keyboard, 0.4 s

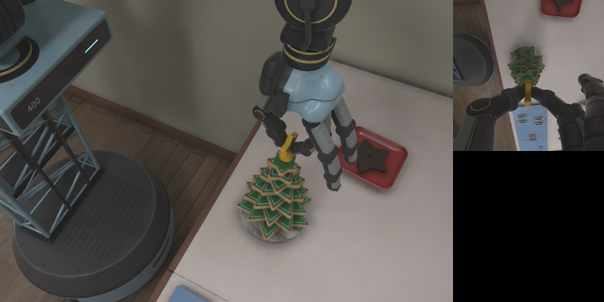R 106 488 368, 3 100 -3, 82 -4 -58, 5, tips 0 -17 175, 30 95 176, 0 11 177, -30 94 177. Camera 759, 0 81 58, 100 0 0

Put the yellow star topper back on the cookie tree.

> f4 x5
